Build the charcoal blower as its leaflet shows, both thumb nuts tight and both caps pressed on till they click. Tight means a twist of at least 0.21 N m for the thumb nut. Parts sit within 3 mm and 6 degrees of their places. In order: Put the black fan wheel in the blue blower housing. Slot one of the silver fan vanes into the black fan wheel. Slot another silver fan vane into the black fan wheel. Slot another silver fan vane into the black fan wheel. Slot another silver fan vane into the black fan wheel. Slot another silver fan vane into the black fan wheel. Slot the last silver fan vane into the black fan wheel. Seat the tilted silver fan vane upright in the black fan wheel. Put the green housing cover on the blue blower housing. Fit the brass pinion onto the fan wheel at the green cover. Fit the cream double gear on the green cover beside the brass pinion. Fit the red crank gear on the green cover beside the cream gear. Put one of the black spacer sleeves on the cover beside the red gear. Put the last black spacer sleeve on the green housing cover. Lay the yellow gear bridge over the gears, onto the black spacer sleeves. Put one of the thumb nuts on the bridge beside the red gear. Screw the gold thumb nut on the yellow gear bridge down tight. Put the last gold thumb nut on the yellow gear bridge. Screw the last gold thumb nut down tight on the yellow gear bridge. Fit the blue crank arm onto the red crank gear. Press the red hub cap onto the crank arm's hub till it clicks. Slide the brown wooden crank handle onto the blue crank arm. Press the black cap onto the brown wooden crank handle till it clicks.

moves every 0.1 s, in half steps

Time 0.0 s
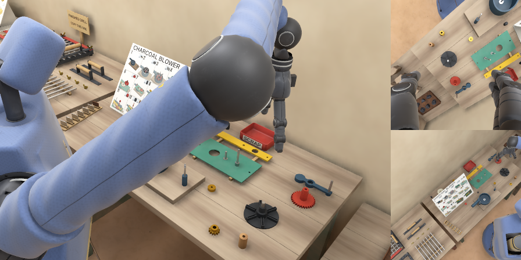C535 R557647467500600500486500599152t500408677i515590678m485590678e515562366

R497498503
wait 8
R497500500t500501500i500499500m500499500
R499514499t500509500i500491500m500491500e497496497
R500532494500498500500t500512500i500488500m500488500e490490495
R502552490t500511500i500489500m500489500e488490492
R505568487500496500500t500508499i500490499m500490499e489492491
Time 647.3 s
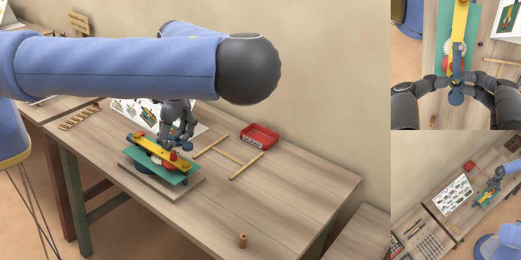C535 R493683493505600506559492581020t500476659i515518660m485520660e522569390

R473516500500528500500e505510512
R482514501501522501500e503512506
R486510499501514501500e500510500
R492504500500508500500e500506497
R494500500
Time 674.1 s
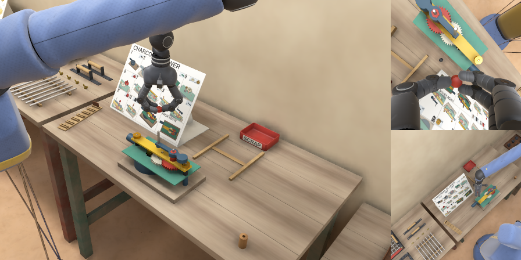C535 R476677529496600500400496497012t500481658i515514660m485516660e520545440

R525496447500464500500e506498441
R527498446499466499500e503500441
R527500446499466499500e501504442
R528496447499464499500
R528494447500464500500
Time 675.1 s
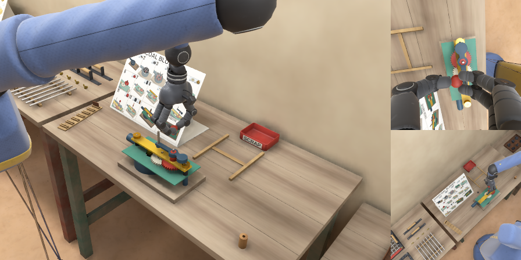C535 R490678501496600498422496437012t500480658i515514660m485515660e520545410

R496520457499474499500e506534459
R491520470499480499500e507544466
R491516478499486499500e506540471
R495506488e504522483
hold
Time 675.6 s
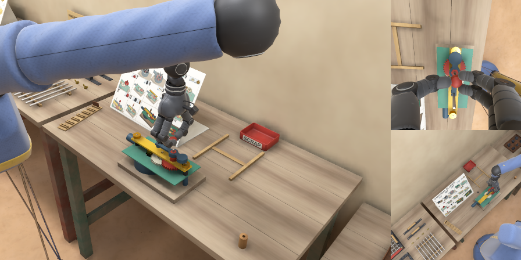C535 R489683493497600497434496425012t500480658i515514660m485515660e521553403

hold
hold
R497496500500498500500
hold
hold
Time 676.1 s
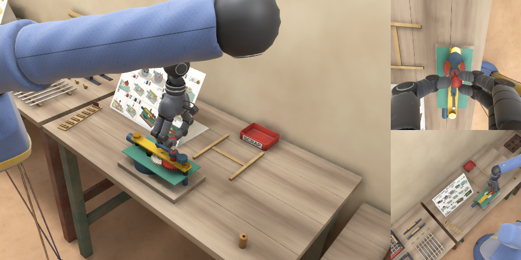C535 R489682493497600497434496425012t500480658i515514660m485515660e521553403

hold
R496500501
R496504501
R499508501
R499512501
R497512500
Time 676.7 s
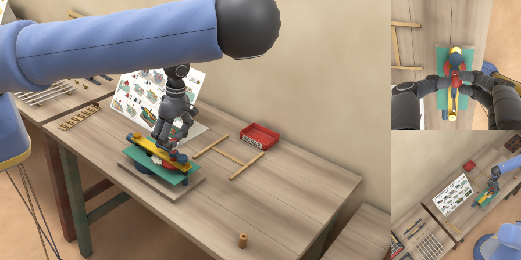C535 R490684493497600496434496425012t500480658i515514660m485515660e522554403

R497512500
R497514500
R497514503
R497512503
R499508501
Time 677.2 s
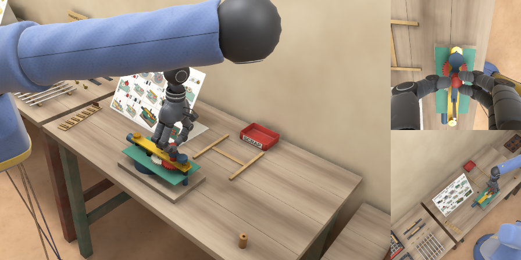C535 R490689494497600496434496425012t500480658i515514660m485515660e523557405

R497506500
R497504500
hold
hold
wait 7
R497500500
